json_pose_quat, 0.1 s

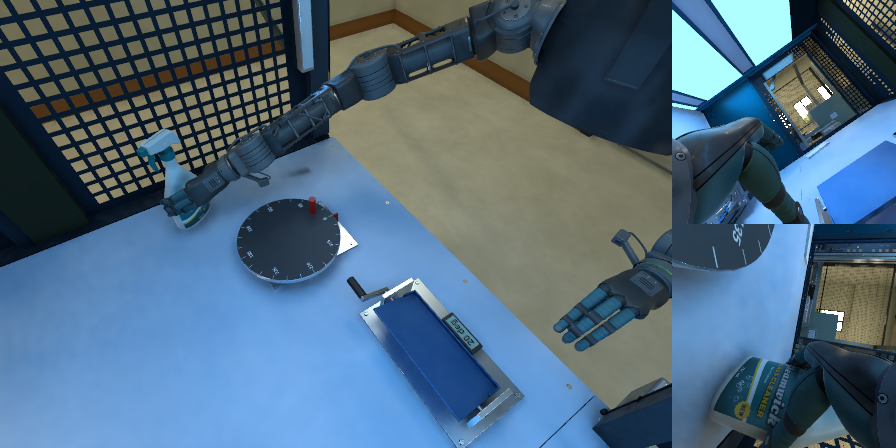R 695 -698 934, 23 -83 -51, 96 27 0, 96, tips 15 -14 122, 21 108 123, 4 104 125, -12 103 122. L 521 132 1059, 66 -24 -71, -66 24 -71, 96, tips 15 12 123, 21 -106 124, 4 -106 125, -13 -107 122. Base. Camera 946 9 1610, -49 -41 -77, -65 76 0
{"right": {"position": [0.695, -0.698, 0.934], "rotation": [0.393, 0.523, 0.694, -0.299], "gripper": 0.096, "thumb": [0.015, -0.014, 0.122], "index": [0.021, 0.108, 0.123], "middle": [0.004, 0.104, 0.125], "ring": [-0.012, 0.103, 0.122]}, "left": {"position": [0.521, 0.132, 1.059], "rotation": [0.219, -0.530, 0.756, -0.315], "gripper": 0.096, "thumb": [0.015, 0.012, 0.123], "index": [0.021, -0.106, 0.124], "middle": [0.004, -0.106, 0.125], "ring": [-0.013, -0.107, 0.122]}, "base": [0.000, 0.000, 0.000]}

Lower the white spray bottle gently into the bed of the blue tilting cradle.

{"right": {"position": [0.694, -0.699, 0.934], "thumb": [0.015, -0.009, 0.124], "ring": [-0.012, 0.105, 0.122]}}
